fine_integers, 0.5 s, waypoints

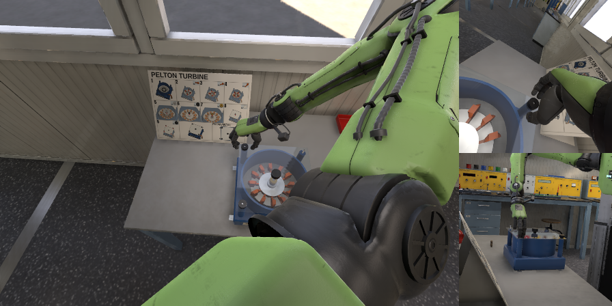R 391 -329 173, 0 2 -100, 75 66 1, 40, tips 15 19 124, 24 74 126, 7 74 125, -10 40 66. Base. Head -37 57. Camera 105 -43 750, 43 -33 -84, -61 -80 0
39139,-32945,17283,-12888,-28534,-288,3998,1469,1922,12396,2371,7447,12566,659,7392,12483,-982,4044,6616,0,0,0,-6508,10005

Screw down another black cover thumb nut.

39048,-32831,17606,-3863,-31583,1508,4008,1466,1930,12398,2368,7453,12564,662,7399,12479,-984,4044,6626,0,0,-2,-6503,10004
